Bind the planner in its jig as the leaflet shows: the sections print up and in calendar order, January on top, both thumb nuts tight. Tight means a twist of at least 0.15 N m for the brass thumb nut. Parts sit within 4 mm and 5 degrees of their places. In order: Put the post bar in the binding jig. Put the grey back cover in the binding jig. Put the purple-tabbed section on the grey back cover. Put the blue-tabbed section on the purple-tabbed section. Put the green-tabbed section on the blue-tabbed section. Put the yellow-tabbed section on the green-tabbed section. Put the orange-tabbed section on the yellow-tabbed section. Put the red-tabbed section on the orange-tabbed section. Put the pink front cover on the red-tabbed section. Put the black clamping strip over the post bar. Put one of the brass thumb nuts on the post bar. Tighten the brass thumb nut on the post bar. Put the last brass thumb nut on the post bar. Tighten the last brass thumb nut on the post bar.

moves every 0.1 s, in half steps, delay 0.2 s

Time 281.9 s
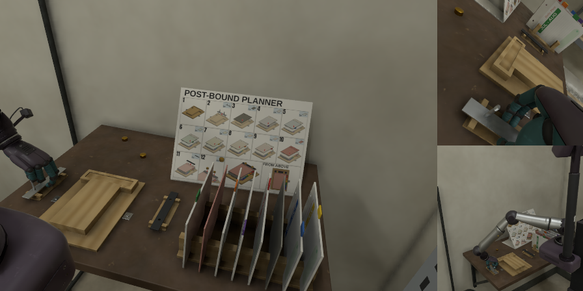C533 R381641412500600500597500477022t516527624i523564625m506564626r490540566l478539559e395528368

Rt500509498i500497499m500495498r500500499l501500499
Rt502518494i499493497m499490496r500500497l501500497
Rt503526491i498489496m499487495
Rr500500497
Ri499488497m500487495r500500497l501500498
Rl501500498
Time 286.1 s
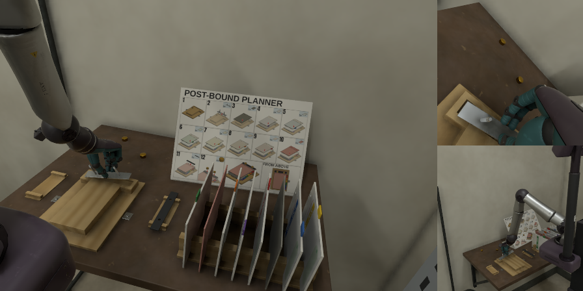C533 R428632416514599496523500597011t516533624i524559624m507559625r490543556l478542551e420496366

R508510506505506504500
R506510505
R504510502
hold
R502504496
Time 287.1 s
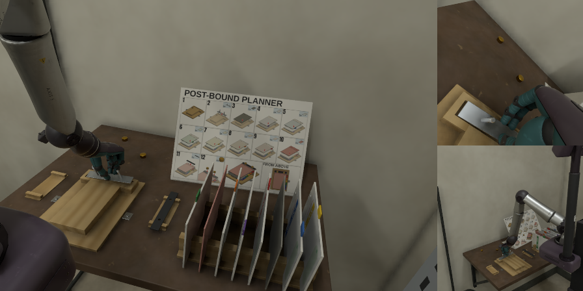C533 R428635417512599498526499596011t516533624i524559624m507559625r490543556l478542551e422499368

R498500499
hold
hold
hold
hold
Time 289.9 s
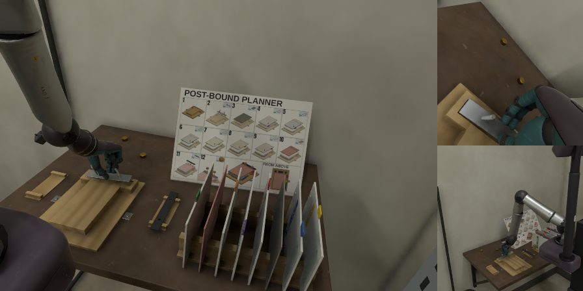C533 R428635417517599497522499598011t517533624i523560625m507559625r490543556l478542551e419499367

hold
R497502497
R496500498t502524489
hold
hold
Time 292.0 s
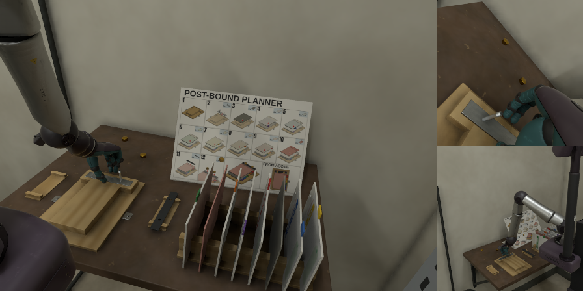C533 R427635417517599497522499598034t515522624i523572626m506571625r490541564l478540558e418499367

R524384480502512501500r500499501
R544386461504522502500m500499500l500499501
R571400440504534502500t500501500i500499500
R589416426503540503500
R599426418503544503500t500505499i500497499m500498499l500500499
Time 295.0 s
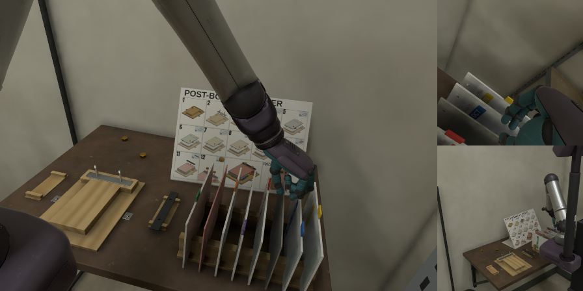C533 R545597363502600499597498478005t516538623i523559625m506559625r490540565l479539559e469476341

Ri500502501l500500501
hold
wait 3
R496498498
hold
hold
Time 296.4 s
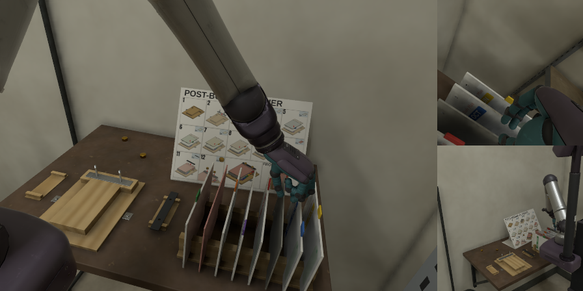C533 R545602363503600499597497477012t515533624i523560625m506561625r490540566l479539560e469479344

R497534497e499528526
R497518497e500516515
Re500510509
hold
hold
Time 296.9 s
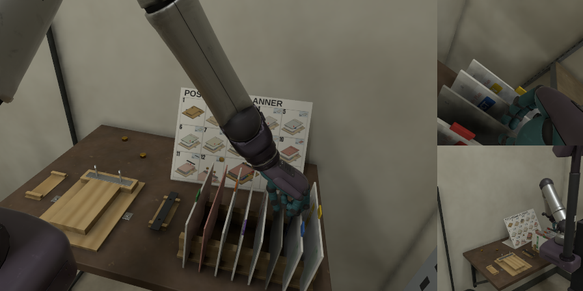C533 R545608363503600499597497477012t515533624i523560625m506560625r490540566l479539560e469484350

R501500498t500504500i500495500m500495500
hold
Ri500495500
Rt500504500i500495500m500495500
Ri500495500m500495500
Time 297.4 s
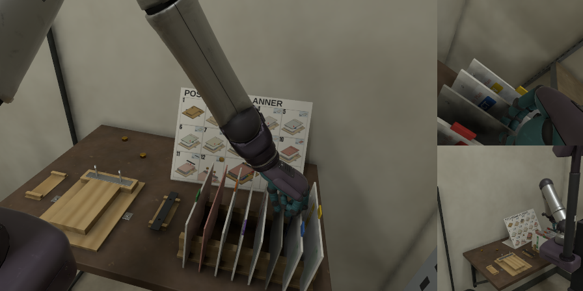C533 R545609363503600499597497477004t515537624i523555625m506556625r490540566l479539560e469485350

Rt500503500m500495500
Rt500504499i499497499m500499499
Rt501514495i498494497m499496497r500500497l500501498
Rt502522490i498491495m499492494l501500497
Rt503523490i498490495m499490494r500500497
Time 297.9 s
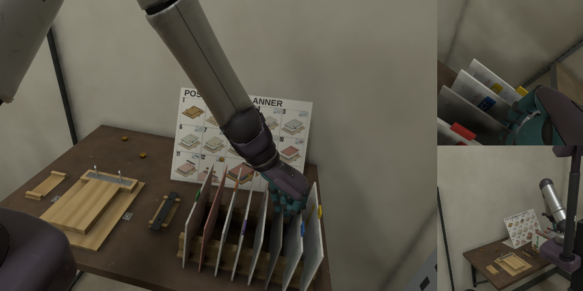C533 R545608363503600499597497477000t515538624i523552626m506553625r490540566l479539559e469484350

Ri497488495m499489494r500500497l501500497
Rr500500497
Rl500500498
Rm500490495r500500497l500500498
hold
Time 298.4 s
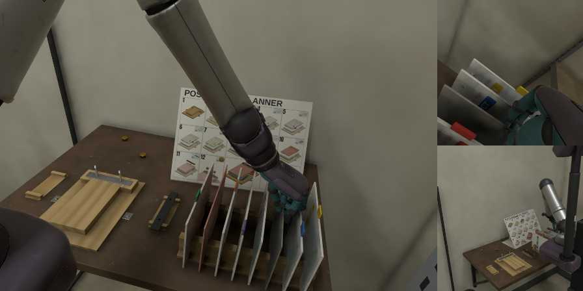C533 R545609363503600499597497477000t515540624i522552625m505552624r490540561l479539555e469485350

Rr500501497l500501498
hold
R499494497
R499466497t503522491r499501498l500501499
R501434498e497450453
R502394496e493426424
R502370495r500502499l500501499e487416408
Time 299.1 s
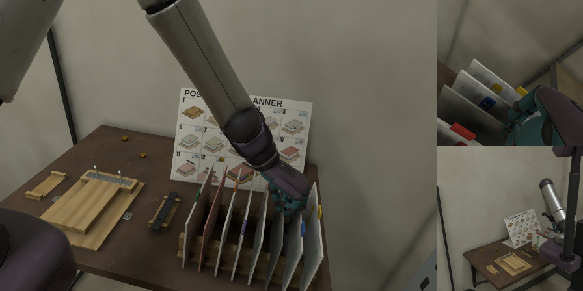C533 R545605363503600499597497477000t515540624i522552625m505552625r490541557l478541552e469482348

R504354495499500502500e480416399
R504348495e473422400
R503346497
R499350497501500503500
R477370503502500510500
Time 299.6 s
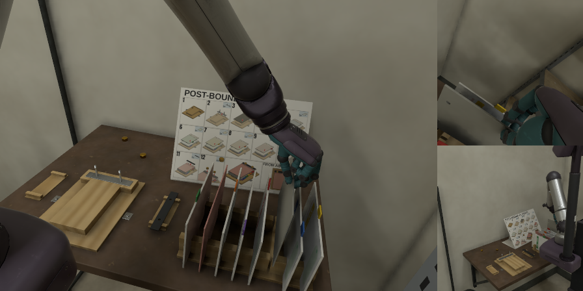C533 R546581362503600499597497477000t515540624i522552625m505552625r490543556l478542551e465466329

R452398509504500520500
R417442517507500534500
R391480523509500544500
R375506529511500549500
R368518530510502551500
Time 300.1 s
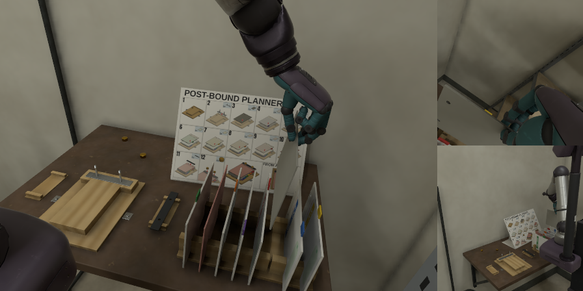C533 R536560365489599502597511477000t515540624i522552625m505552625r490543556l478542551e459458316

R365522531509502552500e519498467
R363524530511502553500e534502463
R364526528511502553500e549506459
R366528529511502553500e557512462
R367536527511500553500t502521491e576524464
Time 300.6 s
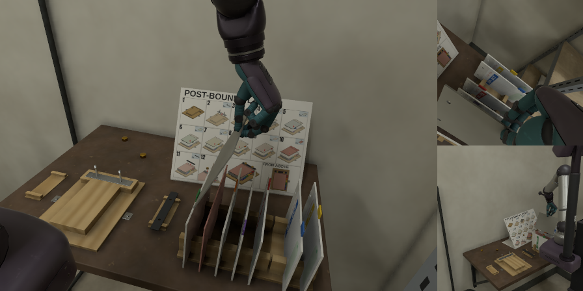C533 R512564371460591509589541478000t515540624i522552625m505552625r490543556l478542551e462458309

R371544527511502553500e593536465
R376554527511502553500e611552469
R379564524511502553500e625570476
R384576524511502553500e641594480
R386586523511502553500e650622485
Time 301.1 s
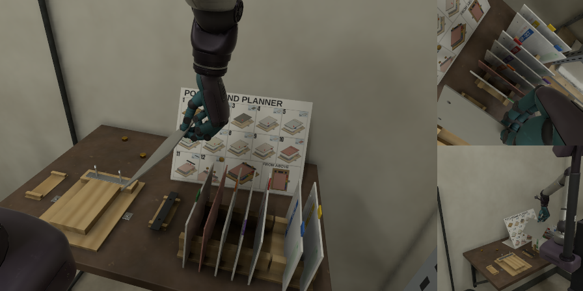C533 R483572378429569515567572481000t515540624i522552625m505552625r490543556l478542551e479464303

R391592523513502554500e655650487
R391596523511502553500e649678491
R391598523511502553500e637702494
R391600523512502551500e618726497
R391600523512502551500e595746495
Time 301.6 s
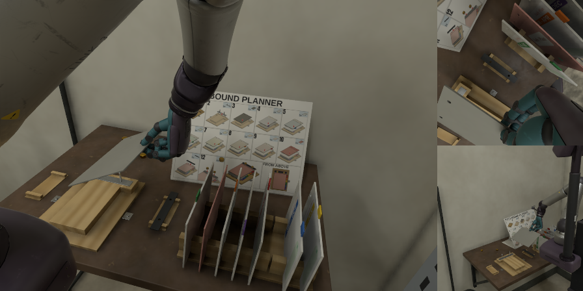C533 R463587382411542519540591486000t515540624i522552625m505552625r490543556l478542551e508493301

R395602523512504551500e565746497
R406602519511504544500e535718505
R424604514508502536500e511678514
R446600508505502522500e498636514
R468594503e493596515
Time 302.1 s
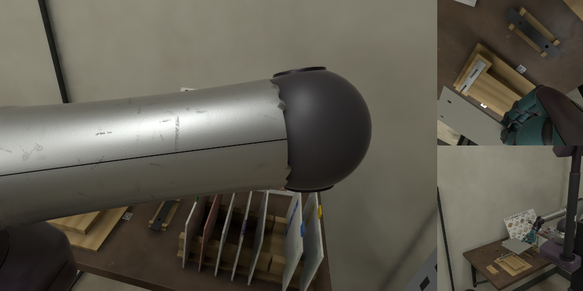C533 R442608388403507523505600494000t515540624i522552625m505552625r490543556l478542551e521536302

R484566501
hold
R496514498500500500500
hold
R499500497
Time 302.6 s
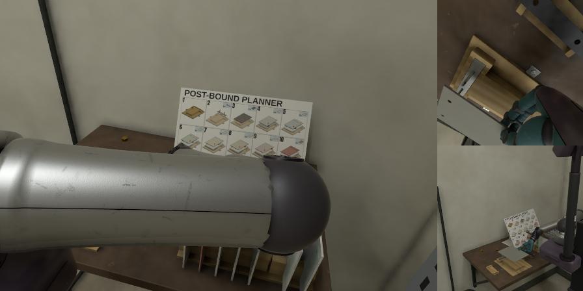C533 R438620388403501523500600495000t515540624i522552625m505552625r490543556l478542551e520549304

Rt501521490
R499502497
R499514497500502496500
R501526498501502492500
R501526498501502492500
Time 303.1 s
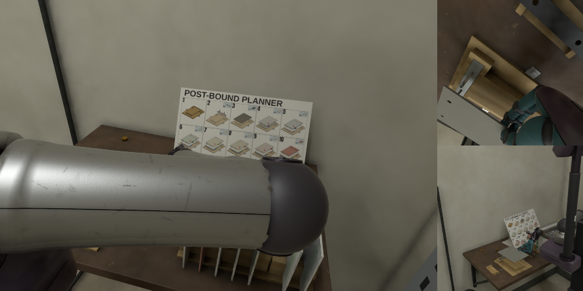C533 R438621388403502523500600495000t514540623i522552625m505552625r490543556l478542551e520549304

hold
hold
hold
hold
hold
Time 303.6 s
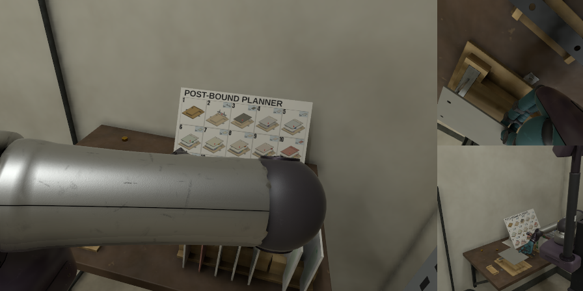C533 R439624388403505524504600495000t514540623i522552625m505552625r490543556l478542551e520550305

R499504497
R498510499
R498512499
R498510499
R499508497
R499506497
R500506496
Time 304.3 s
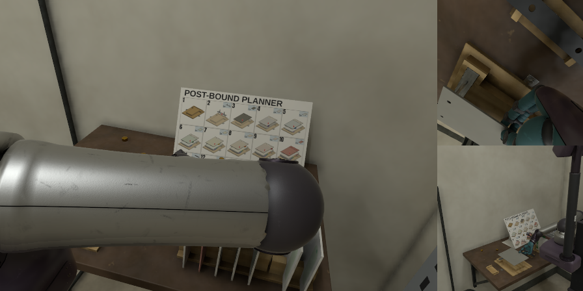C533 R439626388403505524504600495000t514540623i522552625m505552625r490543556l478542551e519551305

R496504494500502500500
R494506493500504500500
R492506494
R497506501500498500500
R506506507500492500500
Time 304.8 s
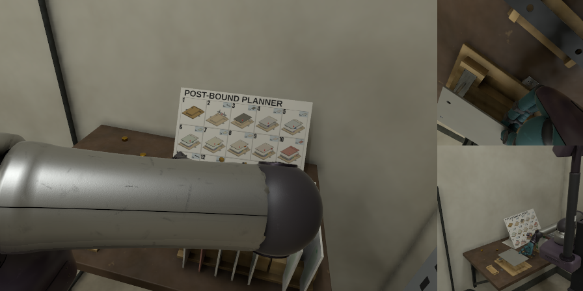C533 R438627388403505525504600495000t514540623i522552625m505552625r490543556l478542551e519552305

R506506505500494500500
R500506500500500500500
hold
hold
hold
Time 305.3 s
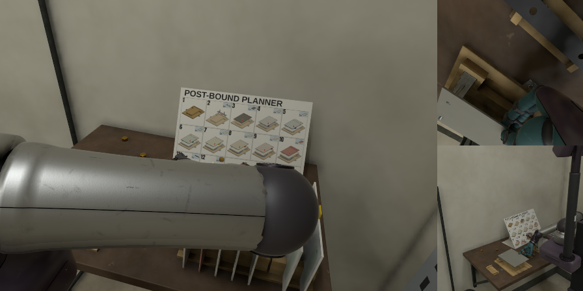C533 R439629389403505523504600495000t514540623i522552625m505552625r490543556l478542551e519553306

hold
R499502497498500490500
R497506497495500478500
R496510498493500468500e495418559
R496512498492500465500e488404576
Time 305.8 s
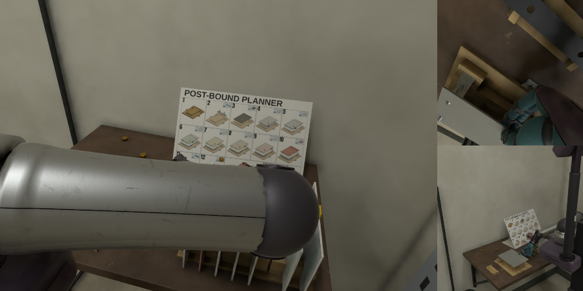C533 R439629388403507524506600494000t514540623i522552625m505552625r490543556l478542551e519550307

R496512498492500464500
R496512498492500464500
R496506500492500459500
R494504499489500456500
R494500499489500451500
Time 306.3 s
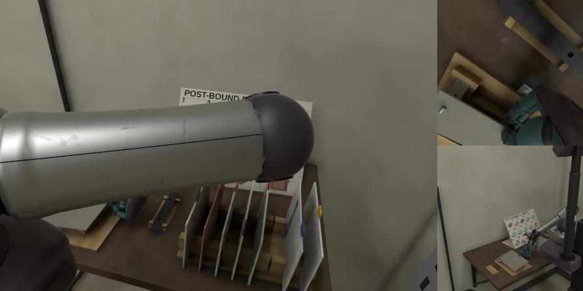C533 R438633388408531523529595489000t513540623i522551625m505553625r490543556l478542551e515531323

R494500499488500453500
R496498500492500464500
R497496501t501515495i499490496m500491496
R503494497t500505499i500496499m500497499
R508494493t500499500i499500500m500501500
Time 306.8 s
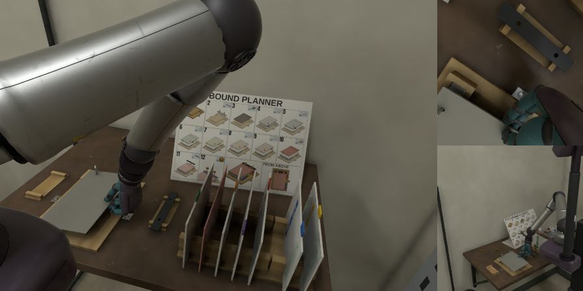C533 R438635388420557520554582483000t513541623i522553626m505554626r490543556l478542551e498510343

R519494482t500497500i499502500m500503500
R530494472t500496500i500504500m500504499
R543492464i499503499
R548486462501500498500e525482454
R555456466498500490500i499503500m500502500r500499502l500499501e503444455
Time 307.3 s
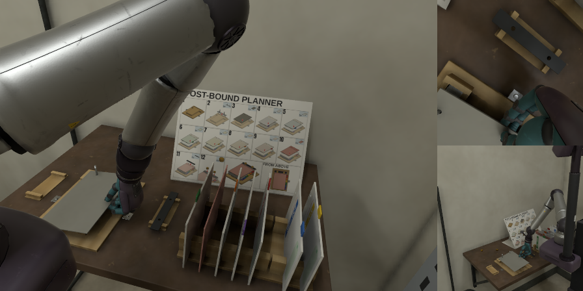C533 R441634386422559520556581482005t513537623i523556626m505557626r490543556l478542551e500508340

R559422472497498479500t501499500i501503500m501502500r500498504l500498504e473402457
R557390480493498468500r500497505l501497504
R554372487492498464500t501498501r500499506l501499505
R555368494491498463500i501500500
R561370497492498464500r500500504l500500503
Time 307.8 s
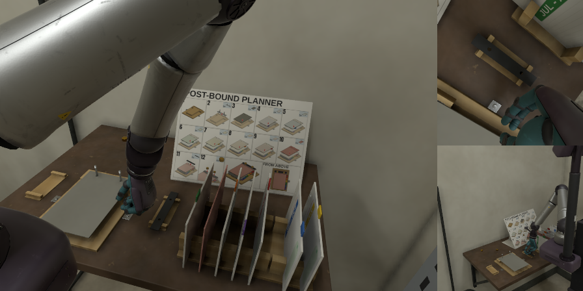C533 R452622380429568518565574481010t514535624i523560625m506560625r490540560l478539555e495490331

R571376499491498463500l500499502
R580384497491498463500r500500502l500500502
R596402493491498461500i500501500r500500502
R610424486491498461500l501500501
R622448478491498461500
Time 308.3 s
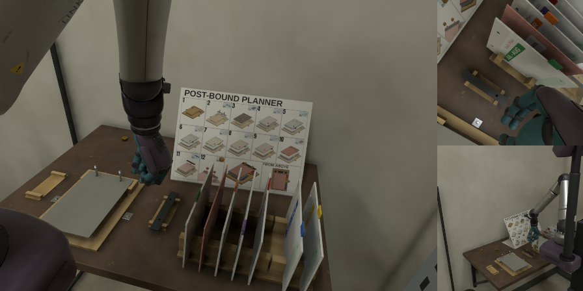C533 R466599380448584513581554478011t514534624i524560625m506560625r490541565l478539559e483472320

R628468475491498463500
R632484470492498464500
R633494468492498464500
R634498466492498464500
R634498466492498464500
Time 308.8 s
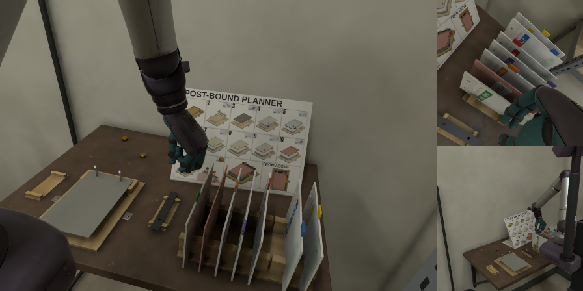C533 R494591375473596506593528477012t514534624i524561625m506560625r490540566l479539559e479467316

R634500466492498464500
R631504467492498464500
R610526471493500468500
R584546479494500475500
R552544486497500483500
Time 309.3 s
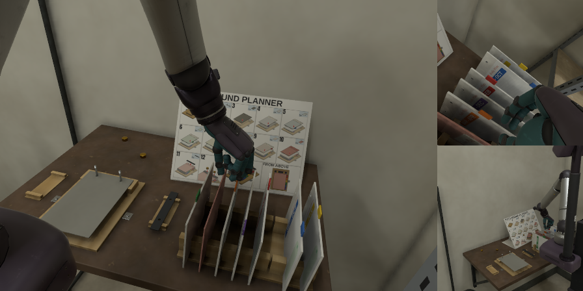C533 R518591369493600501597507477012t514534624i524561625m506560625r490540566l479539559e481470318

hold
hold
hold
hold
hold
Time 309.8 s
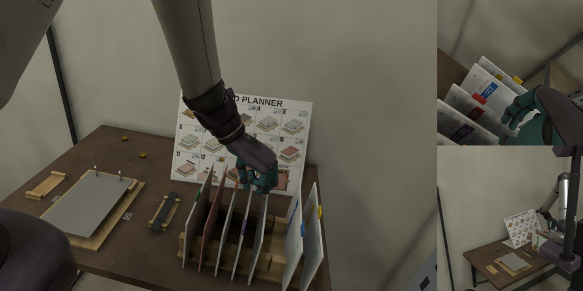C533 R527597367503600499597497477012t514534624i524561625m506560625r490540566l479539559e484474322

R496532500
R496560500502500501500
R496570500
R496556498
R496534498
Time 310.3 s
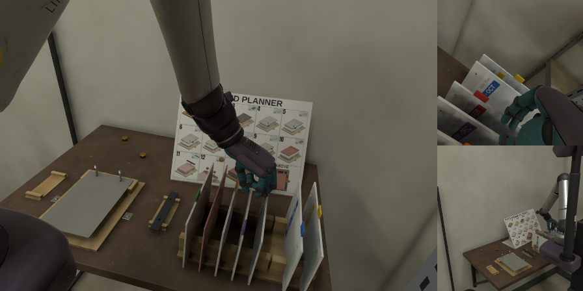C533 R527602367502600499597497477012t514534624i524561625m506560625r490540566l479539559e487478326

R497518497
hold
hold
hold
Rt501505500i500495500m501495500
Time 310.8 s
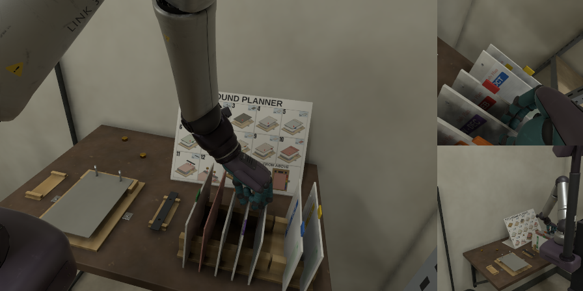C533 R526609367502600500597498477012t514534624i524561625m506560625r490540566l479539559e488481328

hold
R498500499t500505500i500495500m500495500
Rt500505500i500494500m500494500
Rt500500499i500495500
Rt501504499i500498499m500498499
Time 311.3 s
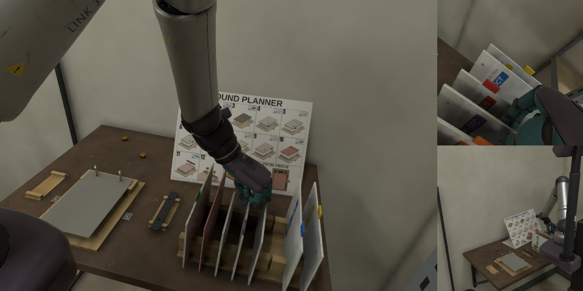C533 R526609367502600500597498477002t515538625i524555626m506555626r490540566l479539559e488481328

Rt502514494i498495497m499495496r500500498l500500498
Rt503524490i498493496m499492494r500500497
Rt503525489i497490496m499490494l501500497
Rt503523490m499489494r500500497
Ri498489495r500500497l501501497
